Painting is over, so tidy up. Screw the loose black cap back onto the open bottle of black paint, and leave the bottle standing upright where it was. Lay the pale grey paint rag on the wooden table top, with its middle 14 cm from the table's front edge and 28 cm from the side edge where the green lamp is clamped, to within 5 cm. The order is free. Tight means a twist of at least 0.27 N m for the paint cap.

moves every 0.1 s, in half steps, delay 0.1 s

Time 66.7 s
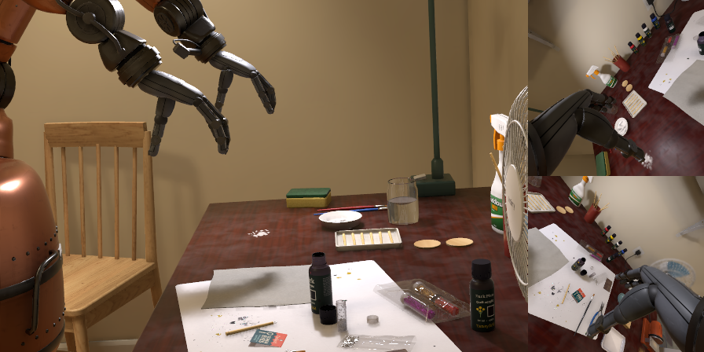C513 R467560553499600500600501493081t513490603i518589604m503590605r489590602e378473559 L484563657500600500400500506081t513510603i518411604m503411605r489410602e399474683

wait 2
Ri501500500r500491501
Rm501500500r500464495
Ri502500500m502500500r502446473
Rr502456456
Rr502480460
Rr501497478
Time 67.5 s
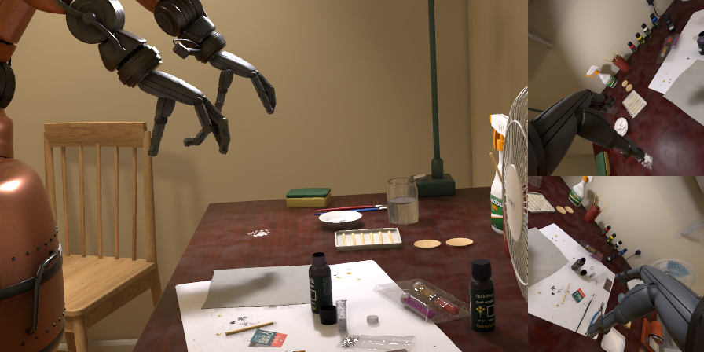C513 R467560553499600500600501493081t513490603i520589604m505590605r491537578e378473559 L484563657500600500400500506081t513510603i518411604m503411605r489410602e399474683

hold
Rr500500497
Rr500500499 Lm500501500
Li498500500m500516499r500509501
Li496500500m500537488r500536496
Li496500500m501547468r502554473
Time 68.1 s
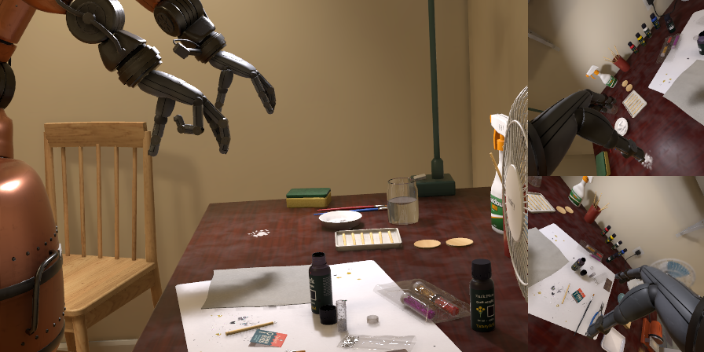C513 R467560553499600500600501493081t513489603i520589604m505590605r492534556e378473559 L484563657500600500400500506081t513510603i517411604m503414605r489412602e399474683

Li497500500m502536463r502545457
Lm501516473r502521462
Lm501504488r501504480
Lm500502494
Lt500499500i500501500m500500496r500499495
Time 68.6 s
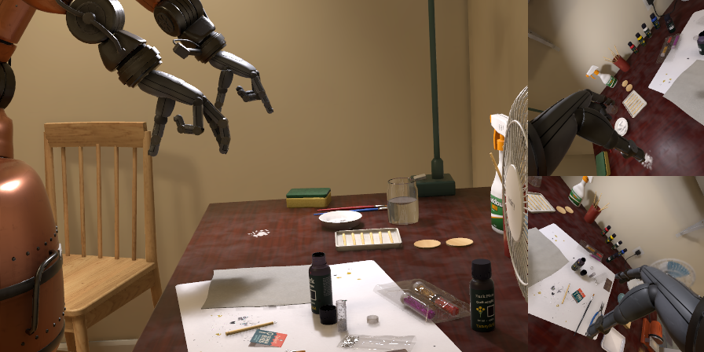C513 R467560553499600500600501493081t513489603i520589604m505590605r492534556e378473559 L484563657500600500400500506061t513511603i513411604m505463567r491467560e399474683

L501506496t500488501i500511501m500500497
L501514490t500486501i500514501
L503528478t500486501i500515501
L504544468t500488500i500512500
L506558456t500493500i500507500
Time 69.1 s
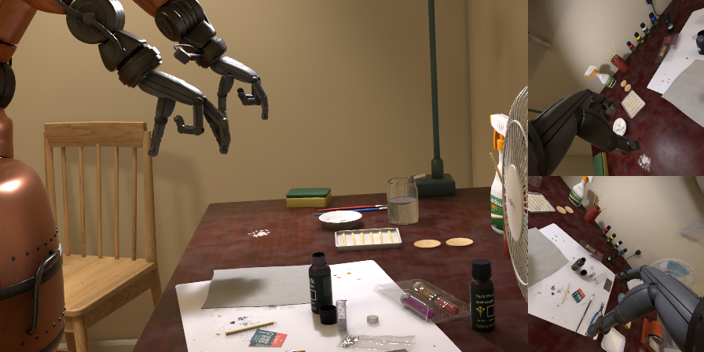C513 R467560553499600500600501493081t513489603i520589604m505590605r492534556e378473559 L485566655500600500400500506041t513497605i513425605m505463563r491466555e401475680

L509570449t501478497i501521497m500500498r500500498
L510576445500500498500t500494500i500507500m500500499r500501500
L508576445t501479496i502520496m500500498r500500498
L508576445t499507501i499491501m500500501r500500501
L510576445
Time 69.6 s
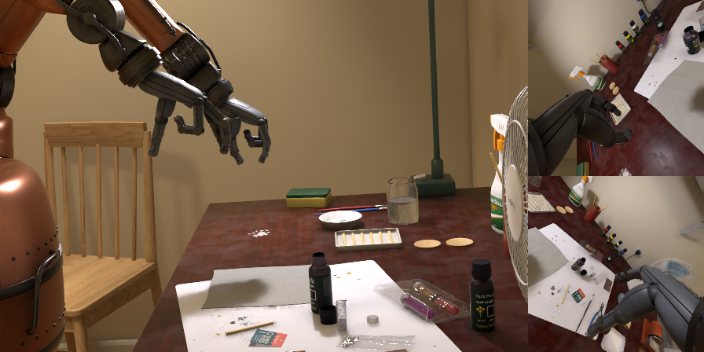C513 R467560553499600500600501493081t513489603i520589604m505590605r492534556e378473559 L487585642500600500400500506014t513480604i514444604m505463561r491466555e408485657

L509576447
L509576447
L507576450
L505576460500500498500
L504568474
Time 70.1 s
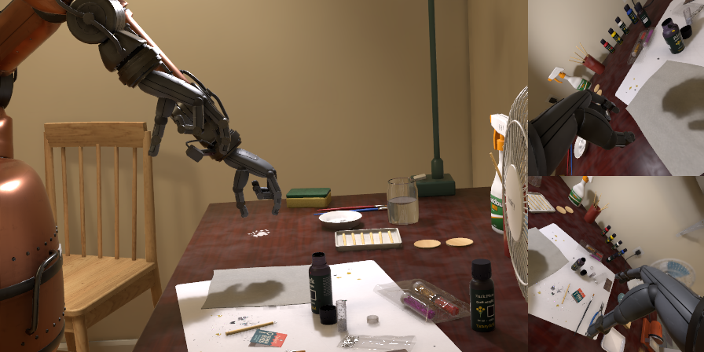C513 R467560553499600500600501493081t513489603i520589604m505590605r492534556e378473559 L489605627500600500400500506026t512487605i513434605m505463562r491466555e412503636

L502558484
L501544492
L500530498
L500516500
hold
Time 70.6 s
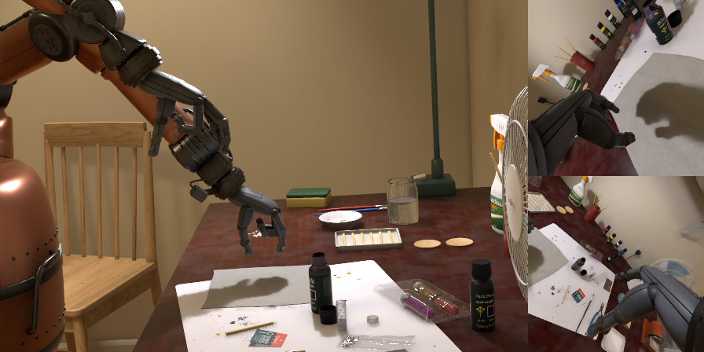C513 R467560553499600500600501493081t513489603i520589604m505590605r492534556e378473559 L490620623501600500400501506027t512488605i513434605m505463562r491466555e413518628

hold
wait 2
L500500500
L500506500
L500514500
L498522502
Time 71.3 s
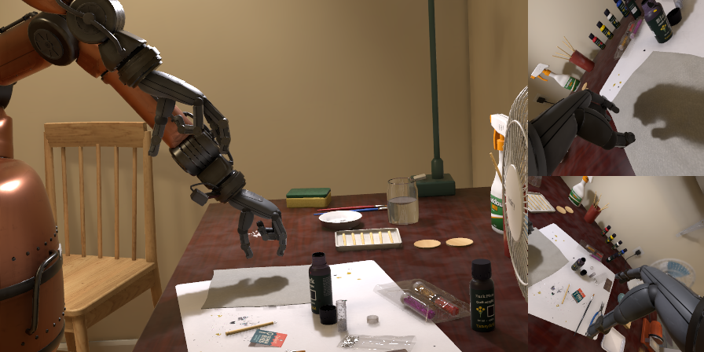C513 R467560553499600500600501493081t513489603i520589604m505590605r492534556e378473559 L490621623501600500400501506027t512488605i513434605m505463562r491466555e413518627

L498528502
L500524500
L500518500
L500508500
hold
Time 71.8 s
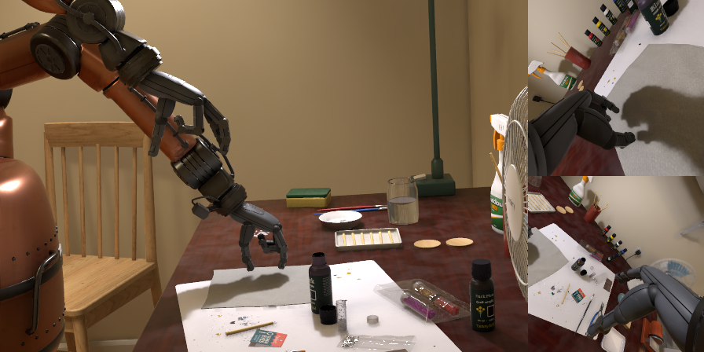C513 R467560553499600500600501493081t513489603i520589604m505590605r492534556e378473559 L490627623501600500400501506027t512488605i513434605m505463562r491466555e413524626

hold
L500500500
L500502500
L500504500
L500506500
L498506500
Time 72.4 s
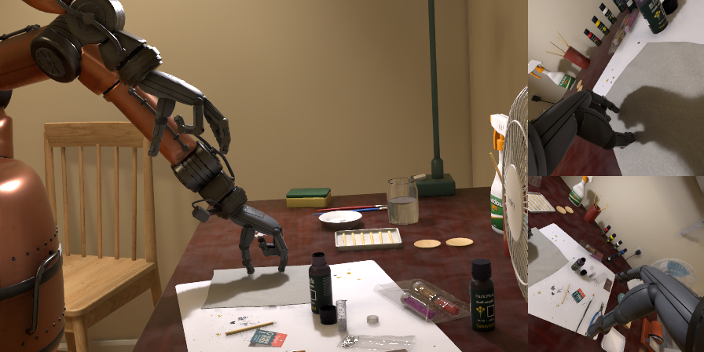C513 R467560553499600500600501493081t513489603i520589604m505590605r492534556e378473559 L490628623501600500400501506027t512488605i513434605m505463562r491466555e413525625

L498506500
L500506500
L500506502t501501500
hold
hold
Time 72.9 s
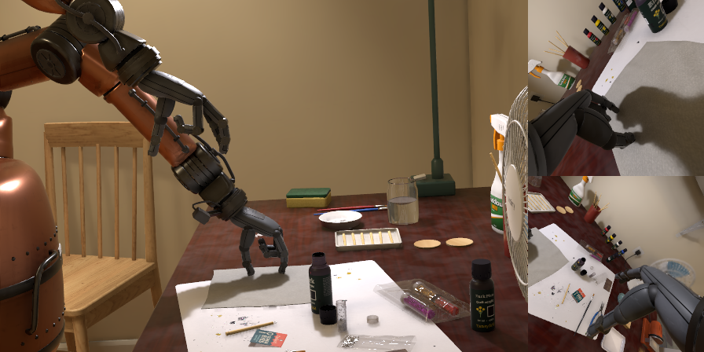C513 R467560553499600500600501493081t513489603i520589604m505590605r492534556e378473559 L490629623501600500400501506027t512488604i513434605m505463562r491466555e413526626

hold
Lt501495500i500505500
hold
Li500505500
L500508500t500495500i500505500
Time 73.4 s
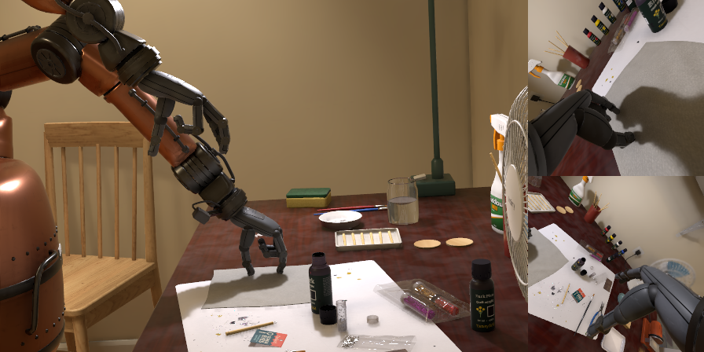C513 R467560553499600500600501493081t513489603i520589604m505590605r492534556e378473559 L490629623501600500400501506024t512487604i513438605m505463562r491466555e413526626

L500506500i500505500
Li500505500
Lt501500500i500505500
Li500505500
Li500506500
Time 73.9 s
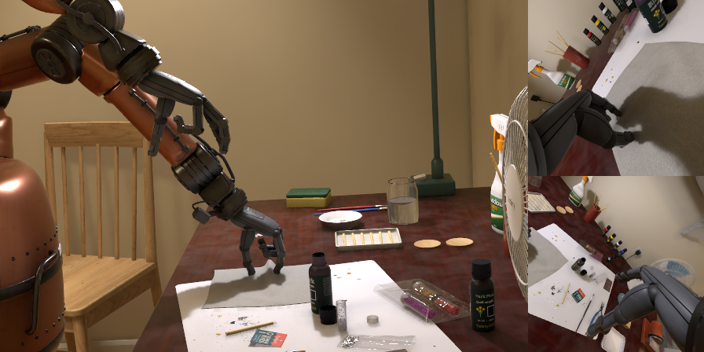C513 R467560553499600500600501493081t513489603i520589604m505590605r492534556e378473559 L490629623501600500400501506021t512487605i513443606m505463562r491466555e413526626

Li501506500
Li501507500
Li501507500
Li500508499
Li501509499
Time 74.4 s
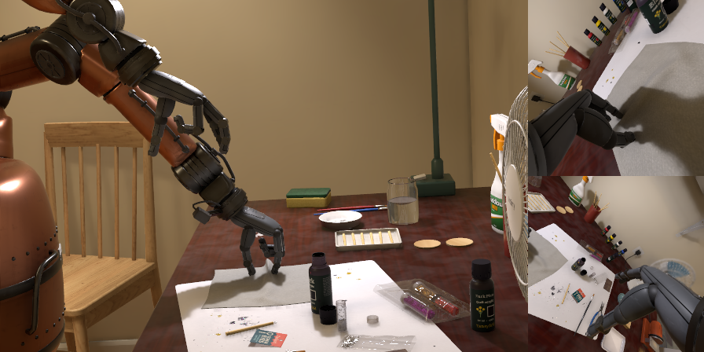C513 R467560553499600500600501493081t513489603i520589604m505590605r492534556e378473559 L490629623502600500400502506019t513487605i513448606m505463562r491466555e413526625

Li501508499
Li501507499
Li501507498
Li501506498
Lt500490499i501507498m500500499
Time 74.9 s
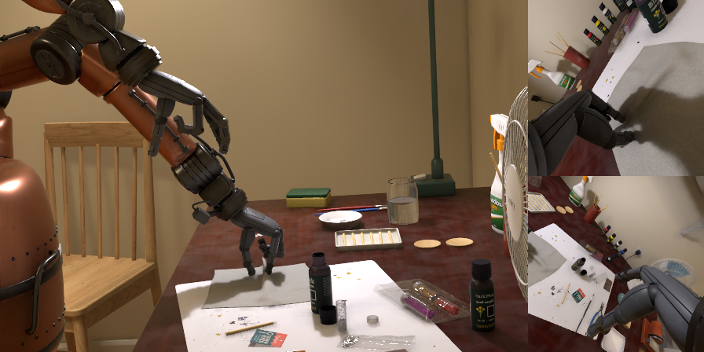C513 R467560553499600500600501493081t513489603i520589604m505590605r492534556e378473559 L490629623501600500400501506013t513486604i514459605m505463562r491466555e413526625

Lt501483497i502512495m500500497r500500498
Lt502477495i503516492
Lt502478494i503515491m500500497r500500497
L500506500i503514492m500500497
Lt502480495r500500498
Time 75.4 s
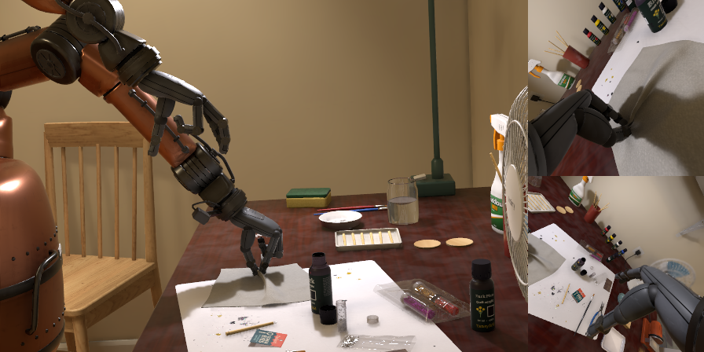C513 R467560553499600500600501493081t513489603i520589604m505590605r492534556e378473559 L490629623501600500400501506000t512478604i516466602m505463559r491466553e413526626

Lt502480494m500500497r500500498
Lr500500498
Lt502480494m500500498r500500498
L499502504m500500498r500499498
L499494508m500500498r500499498
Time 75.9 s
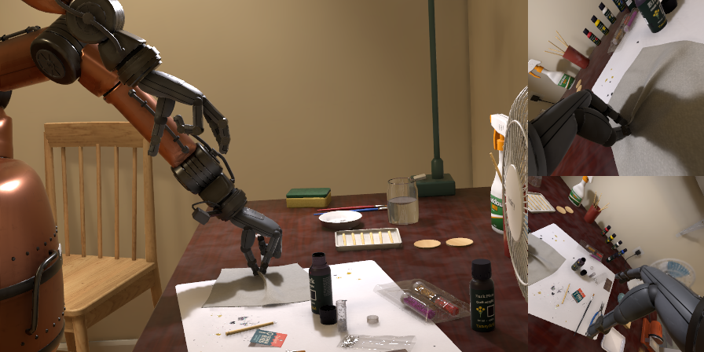C513 R467560553499600500600501493081t513489603i520589604m505590605r492534556e378473559 L490629623501600500400501506000t512477604i516466602m505463555r491466550e413526626

L500484516m500499498r500499498
L498474530t503480493
L497472548r500499499
L497476568r500499499
L496482584
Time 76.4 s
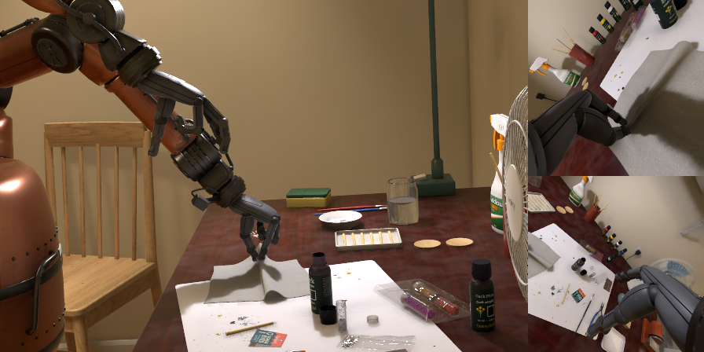C513 R467560553499600500600501493081t513489603i520589604m505590605r492534556e378473559 L489624631501600500400501506000t512476604i515466602m505462553r491464547e414521627

L495490596e519492527
L494498602e524500532
L496500604e527502538
L496498604e530502545
L494498604500500502500e530502548
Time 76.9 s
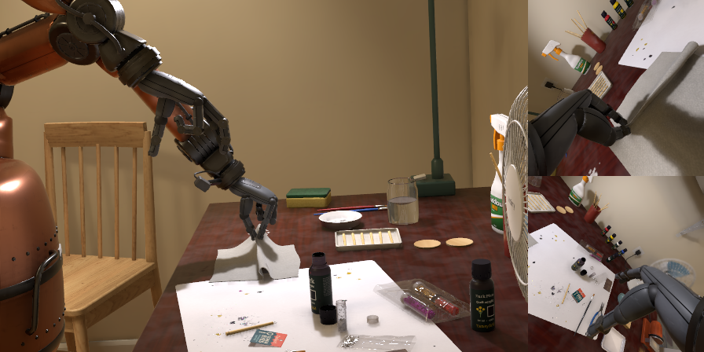C513 R467560553499600500600501493081t513489603i520589604m505590605r492534556e378473559 L488622658501600500400501506000t512476604i515465603m505462553r491464547e419519635

L494498602e531506553
L496500602e530506559
L496500602e530506563
L494502600e528512562
L495508594e524516560
